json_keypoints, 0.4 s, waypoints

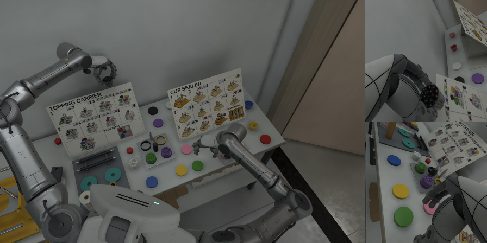R 561 -152 113, 0 0 -100, 18 98 0, 65, tips 12 10 134, 26 92 135, 7 92 135, -11 44 71. L 757 350 352, 0 0 -100, -84 54 0, 44, tips 14 -20 134, 25 -80 135, 7 -79 135, -11 -47 60. Base. Camera -43 -146 1203, 58 10 -81, 16 -99 -1
{"right": {"points": [561.7, -152.3, 233.3, 553.7, -194.3, 113.3, 568.7, -110.2, 113.3], "thumb": [11.9, 10.0, 133.9], "index": [25.5, 91.6, 135.4], "middle": [6.9, 91.7, 135.2], "ring": [-10.8, 43.8, 71.1]}, "left": {"points": [757.3, 350.0, 471.5, 730.5, 367.3, 351.5, 783.9, 332.9, 351.5], "thumb": [13.6, -19.9, 133.8], "index": [25.4, -80.0, 135.4], "middle": [7.2, -79.3, 135.3], "ring": [-10.8, -46.7, 60.4]}, "base": [0.0, 0.0, 0.000]}

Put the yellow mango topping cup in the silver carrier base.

{"right": {"points": [663.9, -244.5, 221.2, 643.8, -282.0, 101.1, 684.1, -206.9, 101.2], "thumb": [12.2, 10.3, 133.9], "index": [25.1, 92.1, 135.4], "middle": [6.9, 91.8, 135.2], "ring": [-10.7, 43.8, 71.2]}, "left": {"points": [699.9, 280.6, 375.1, 676.3, 288.8, 255.2, 722.5, 273.6, 254.9], "thumb": [13.5, -31.8, 131.9], "index": [24.7, -74.0, 135.1], "middle": [6.8, -74.3, 133.5]}, "base": [-0.1, 0.1, 0.000]}
